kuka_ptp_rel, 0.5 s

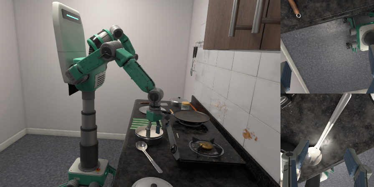R joints 127 26 -6 78 -15 -46 29, 554 -528 163, 0 0 -100, -69 -72 0, 62. L joints 157 -14 -40 131 36 -45 -62, 324 438 310, 0 0 -100, 0 -100 0, 116. Torso joints 424. Base. Camera 535 -1476 612, -6 97 -23, 100 8 5

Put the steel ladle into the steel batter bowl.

R: PTP_REL {A1 -13.28, A2 2.43, A3 0.68, A4 -11.61, A5 6.47, A6 1.24, A7 7.88}
R: GRIP(54.5)
